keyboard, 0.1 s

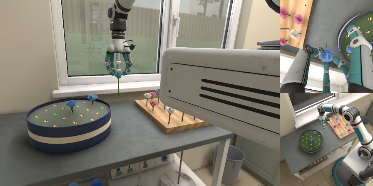R -97 121 762, 1 100 -2, -99 1 16, 38, tips 0 -26 147, 89 -29 145, 16 23 147, -16 22 146, -90 -29 145. Base. Camera 347, 1 28 96, 100 -3 0

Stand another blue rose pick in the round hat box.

> a20 r1 s5 q1 x15
